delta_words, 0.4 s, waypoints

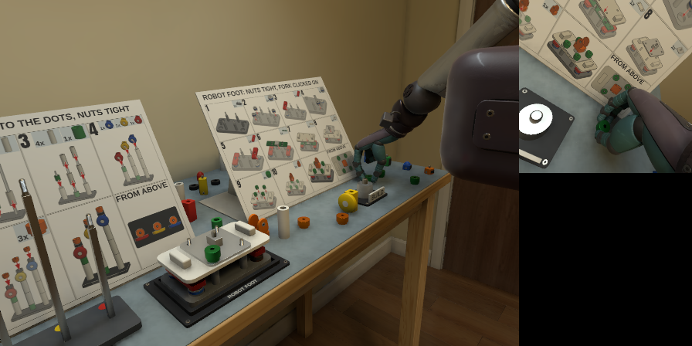R 269 312 865, 0 100 0, -68 0 73, 14, tips 16 32 124, 24 59 125, 7 62 125, -10 43 56, -22 42 51. Base. Camera 329, -2 31 95, 100 6 0

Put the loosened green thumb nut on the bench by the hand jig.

R left 1 down 1 near 2 open 15t500491500i500510500m500509500r500499502l500500500 B500500500
